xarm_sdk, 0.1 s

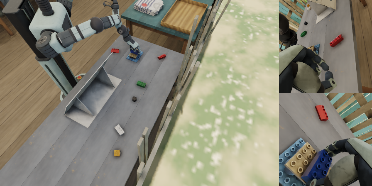R 570 20 52, 1 0 -100, 86 -50 1, 58, tips 12 4 105, 20 74 105, 5 74 105, -8 34 49. L 419 261 129, 0 0 -100, -12 99 0, 0, tips 15 -31 90, 15 -48 92, 6 -36 62, -8 -34 55. Base. Camera 550 -919 945, 3 52 -86, 100 -5 1
right.set_servo_cartesian([569.5, 19.8, 51.6, 179.4, -0.2, 59.8])
right.set_gripper_position(607)
right.move_thumb(12.2, 3.6, 104.5)
right.move_index(19.8, 73.8, 105.3)
right.move_middle(4.8, 73.8, 105.2)
right.move_ring(-8.2, 33.9, 48.8)
left.set_servo_cartesian([419.0, 260.9, 129.5, -179.8, -0.2, -172.9])
left.set_gripper_position(0)
left.move_thumb(14.8, -30.8, 90.4)
left.move_index(15.3, -48.2, 91.9)
left.move_middle(5.7, -36.0, 62.0)
left.move_ring(-8.2, -33.5, 55.3)
base.move(0.0, 0.0, 0.0)

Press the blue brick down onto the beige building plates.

right.set_servo_cartesian([569.0, 19.8, 34.2, 179.7, 0.0, 59.9])
right.set_gripper_position(454)
right.move_thumb(14.6, 37.4, 99.4)
right.move_index(18.8, 57.4, 104.3)
right.move_middle(4.5, 56.5, 102.3)
right.move_ring(-8.2, 34.7, 47.5)
left.set_servo_cartesian([420.1, 260.9, 128.9, -179.8, -0.3, -172.9])
left.set_gripper_position(5)
left.move_thumb(14.9, -30.9, 90.4)
left.move_middle(5.7, -36.1, 61.3)
left.move_ring(-8.2, -33.6, 55.1)
